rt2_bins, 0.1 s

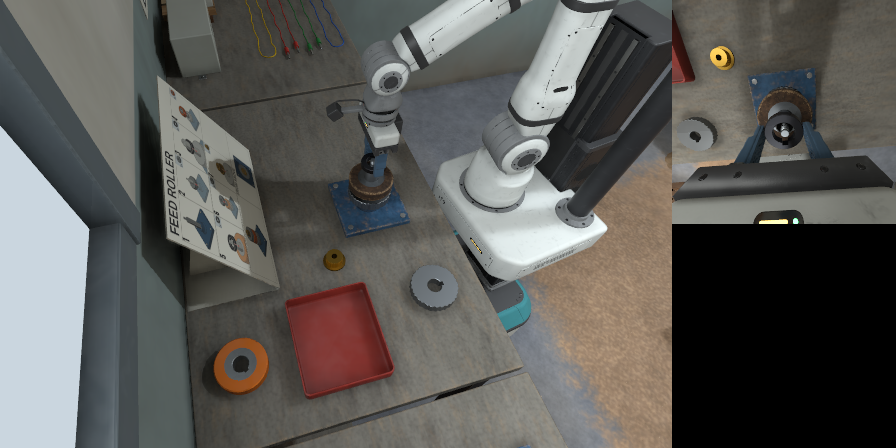R 381 -67 157, 0 0 -100, -16 -99 0, 53. Base. Camera 709 458 806, -24 -52 -82, -91 40 1

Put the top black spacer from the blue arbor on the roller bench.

0 132 131 134 128 128 128 162 128 128 128
